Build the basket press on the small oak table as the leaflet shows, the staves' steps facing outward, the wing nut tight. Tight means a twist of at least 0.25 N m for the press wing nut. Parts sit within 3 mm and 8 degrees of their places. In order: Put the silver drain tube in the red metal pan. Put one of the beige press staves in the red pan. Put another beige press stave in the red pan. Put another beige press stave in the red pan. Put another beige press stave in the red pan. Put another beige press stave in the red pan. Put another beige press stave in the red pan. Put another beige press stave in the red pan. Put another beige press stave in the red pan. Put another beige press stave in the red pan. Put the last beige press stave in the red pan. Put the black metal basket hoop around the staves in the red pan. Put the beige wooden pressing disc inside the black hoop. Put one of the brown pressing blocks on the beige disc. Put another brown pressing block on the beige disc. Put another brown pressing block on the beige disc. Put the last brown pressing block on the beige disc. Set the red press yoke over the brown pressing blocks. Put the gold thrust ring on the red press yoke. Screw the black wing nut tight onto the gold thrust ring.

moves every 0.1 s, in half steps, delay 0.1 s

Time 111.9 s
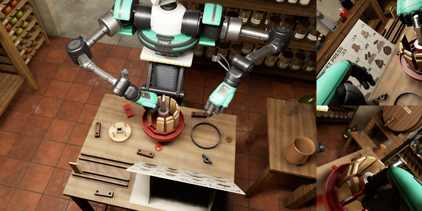C554 R491738422503600501599497515003t515538624i524556625m506555625r490543556l478542551e410700475 L556716407499600499570501572026t515473625i524433626m506433626r490460566l478461560e635686480

hold
R500498500
hold
hold
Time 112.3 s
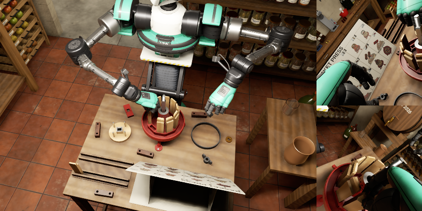C554 R491738421502600501599497515003t515538624i524556625m506555626r490543556l478542551e410700475 L556717407500600499570501572026t515473625i524433626m506433626r490460566l478461560e635687480

R500498500t500513496i499494498m500493497
Rt500505498i499498499m500497498
R500498500t500499500i500501500m500501500
R500494500t500499500i500501500
R500482500t500499500i500502500m500502500
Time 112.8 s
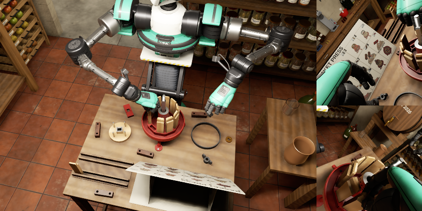C554 R491738421502600501599497515006t515536625i523557625m506556626r490543556l478542551e410700475 L556717407500600499570501572026t515473625i524433626m506433626r490460566l478461560e635687480

R494468497500502500500t500498500i500502500m500502500
R471464480500520500500t500495500i500505500m500505500
R444472461500540500500t500491500i500509501m500510500r500499502l500499501
R419486445500554500500m500508500r500498506l500498503
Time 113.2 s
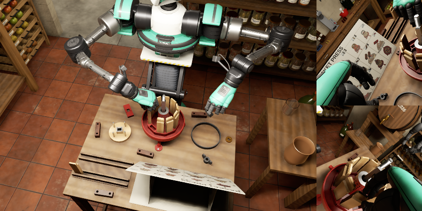C554 R487732419502600501600498506013t515533625i523561625m506560626r490543556l478542551e409698475 L556717407499600499570501572026t515473625i524433626m506433626r490460566l478461560e635687480

R404498434500562500500r500498504l500498505e465486534
R401510429500566502500i500501500r500498507
R405516432500566502500r500499505l501498504
R408520434500566502500m501500500l501498503
